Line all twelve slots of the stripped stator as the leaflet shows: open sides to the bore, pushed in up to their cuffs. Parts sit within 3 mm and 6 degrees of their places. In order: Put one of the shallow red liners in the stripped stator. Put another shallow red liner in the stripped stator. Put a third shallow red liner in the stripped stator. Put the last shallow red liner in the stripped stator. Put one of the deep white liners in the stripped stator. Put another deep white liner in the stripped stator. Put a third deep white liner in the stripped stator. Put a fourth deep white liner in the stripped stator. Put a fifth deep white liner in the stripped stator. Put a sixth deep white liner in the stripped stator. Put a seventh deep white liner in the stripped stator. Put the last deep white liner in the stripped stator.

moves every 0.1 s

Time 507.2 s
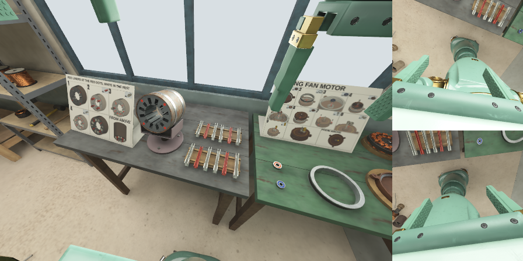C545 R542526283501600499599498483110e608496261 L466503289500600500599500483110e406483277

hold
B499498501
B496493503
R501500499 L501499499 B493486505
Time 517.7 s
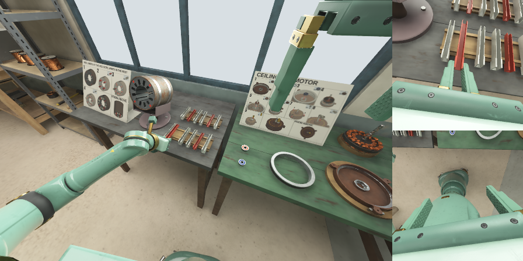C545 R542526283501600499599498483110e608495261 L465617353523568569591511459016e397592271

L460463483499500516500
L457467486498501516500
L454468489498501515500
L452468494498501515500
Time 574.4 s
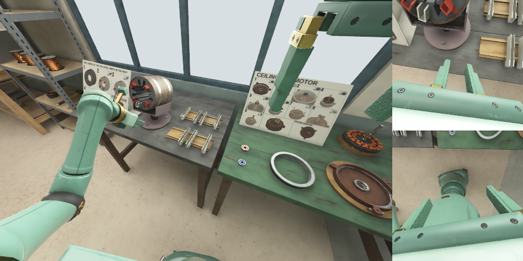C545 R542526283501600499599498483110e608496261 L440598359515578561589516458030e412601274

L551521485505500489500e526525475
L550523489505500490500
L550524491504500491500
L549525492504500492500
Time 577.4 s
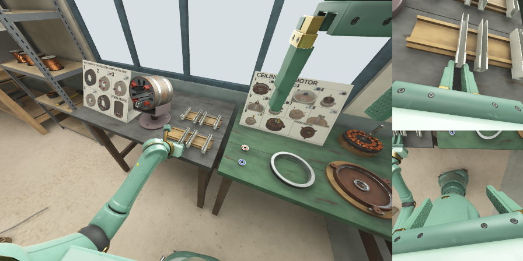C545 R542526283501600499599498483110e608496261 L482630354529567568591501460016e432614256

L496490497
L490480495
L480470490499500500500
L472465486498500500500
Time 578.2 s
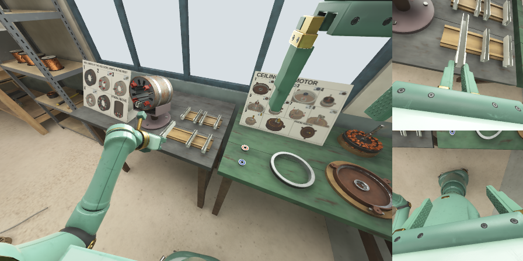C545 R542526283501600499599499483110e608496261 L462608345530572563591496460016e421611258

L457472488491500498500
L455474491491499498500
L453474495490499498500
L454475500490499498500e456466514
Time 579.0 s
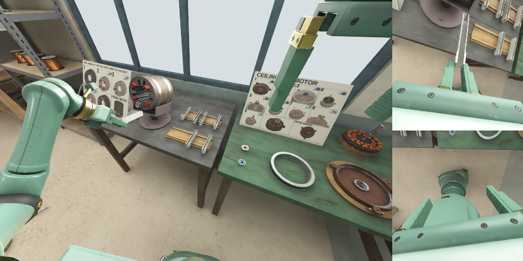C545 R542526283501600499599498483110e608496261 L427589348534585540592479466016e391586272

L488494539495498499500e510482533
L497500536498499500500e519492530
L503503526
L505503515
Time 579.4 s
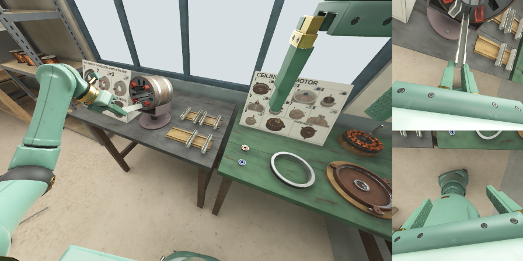C545 R542526283501600499599498483110e608495261 L423588362535587535592476469016e397581284

L504502507
hold
hold
hold
hold
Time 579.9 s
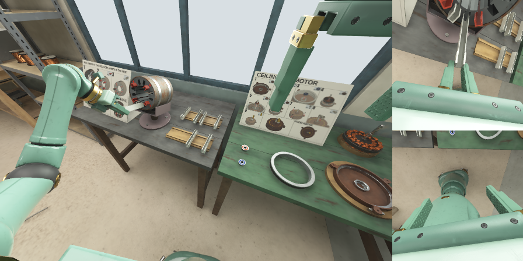C545 R542526283501600499599498483110e608495261 L424588364534587536592476469016e398581285

L501501500500502499500
L502503500
L502503501500502499500
L501501502500501500500
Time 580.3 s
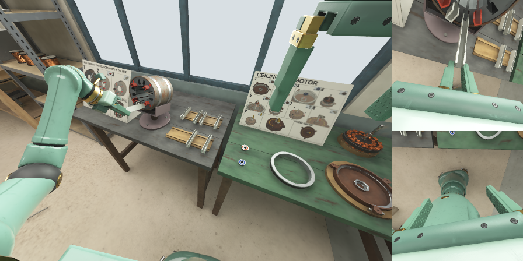C545 R542526283501600499599498483110e608495261 L425589365536586535591475467016e399582286

L501500504
L502501504
L502501504
L501501503
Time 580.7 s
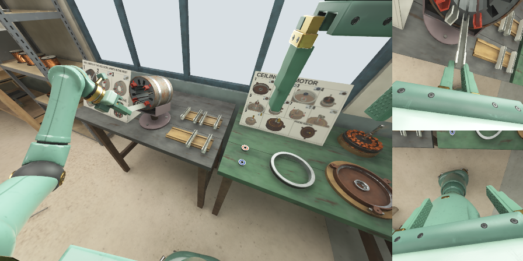C545 R542526283501600499599498483110e608495261 L426590366536586535591475467016e400582287

hold
hold
hold
L503501505
L505504511
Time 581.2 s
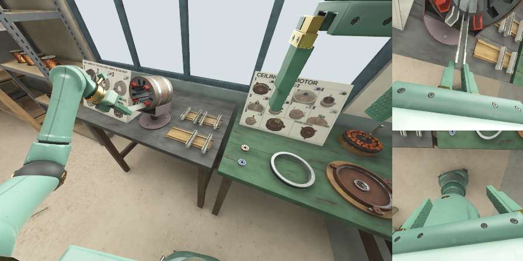C545 R542526283501600499599498483110e608496261 L426590368536586535591475467016e401582288

L508507518
L511509523e522499516
L512510526e525497518
L511510526
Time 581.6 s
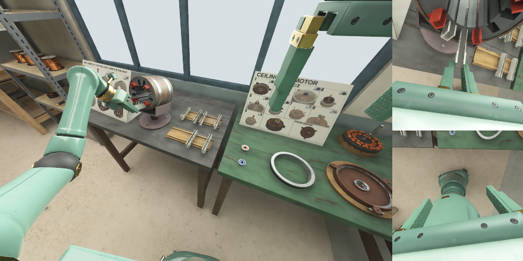C545 R542526283502600499599498483110e608495261 L430594375537586535591475467016e410581294

L509508523
L508507519
L507505514
L505503509
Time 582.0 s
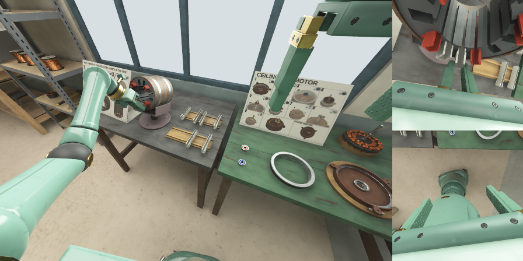C545 R542526283502600499599498483110e608495261 L434598385536586535591475467016e416577299

L502501505
hold
hold
hold
L500500501
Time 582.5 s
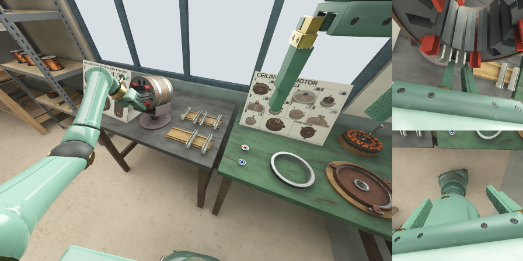C545 R542526283501600499599498483110e608496261 L434598386536587535591475467016e417577300

L500500501501500500514
L500500501501500500505
L500499499
L498498495
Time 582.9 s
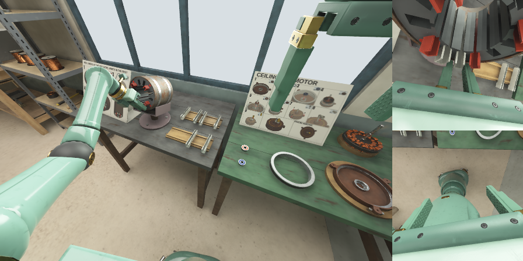C545 R542526283501600499599498483110e608496261 L434598386536586535591476466021e417577300

L495495487500500500510
L493491473
L496490461
L504494456503501501500e479523470
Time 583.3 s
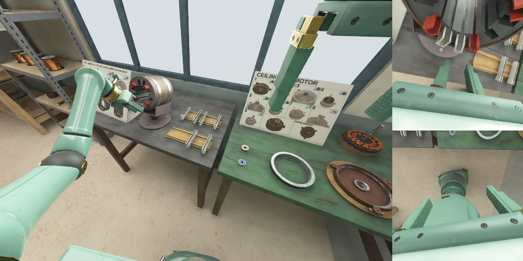C545 R542526283501600499599498483110e608496261 L432595378536586536591476467031e410582293

L514498455506501502500e484526467
L524503459508502502500e493528467
L532507464509502502500e502528470
L538511471509502502500e512529474
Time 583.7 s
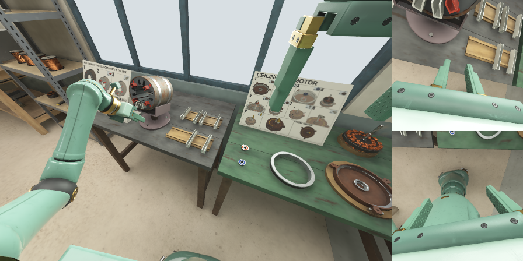C545 R542526283501600499599498483110e608496261 L439595361534583544591482463031e407594280

L541513476510501502500e520529475
L544515481510501501500e526527477
L544516485510501501500e529525478
L545518490510500501500
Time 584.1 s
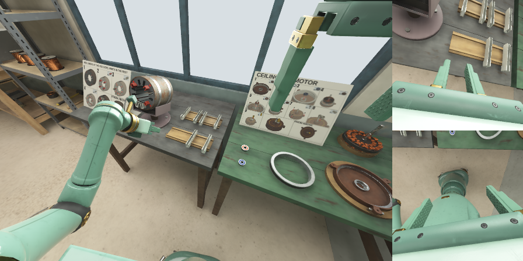C545 R542526283501600499599498483110e608496261 L459602351532576557591491460031e417605270

L545519493510500502500
L545521495509500502500
L543523495508500502500
L540524494505500501500
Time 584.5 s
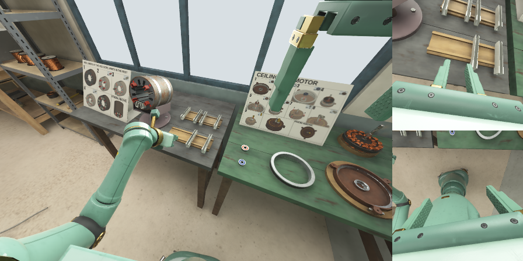C545 R542526283502600499599498483110e608495261 L478611349530569566592499460031e428612262

L536523493503500500500
L525519494
L516513495
L507506497
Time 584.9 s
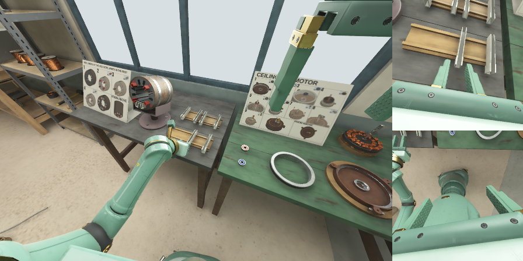C545 R542526283501600499599498483110e608495261 L489619347529567568592501460031e434614258

hold
hold
hold
L501503502
L502508505
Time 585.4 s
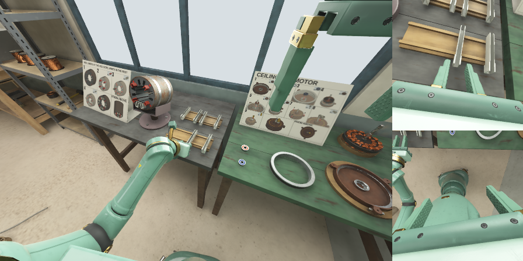C545 R542526283501600499599498483110e608495261 L490619346530567568592500460031e434614258

L503513507500501501500
L503517507
L502517505
L501515502
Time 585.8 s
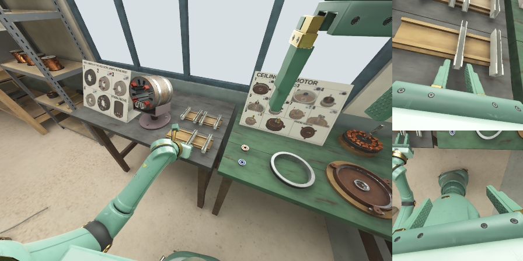C545 R542526283501600499599498483110e608495261 L491626349530567568591501459031e434614259

L501510501
L500506500
hold
L500501499
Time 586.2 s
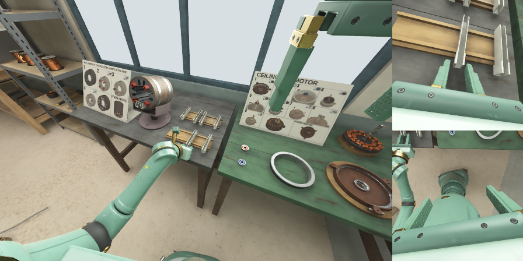C545 R542526283501600499599498483110e608495261 L491630350530567568591501459031e433614258

hold
L500500500500500500470
hold
hold
